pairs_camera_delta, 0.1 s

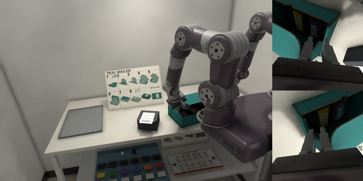R 479 56 1092, -46 71 54, -86 -19 -48, 16. L 256 103 1031, 38 52 76, -83 56 3, 27. Base. Camera 659, -9 -91 -41

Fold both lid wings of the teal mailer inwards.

R: position x=-1 y=+0 z=+1 rotation rx=-0.1 ry=+0.0 rz=+0.1 grip=-2 | L: position x=-16 y=-18 z=-27 rotation rx=-0.2 ry=+0.0 rz=+0.0 | base forward=+0 left=+0 turn_left=+0.0
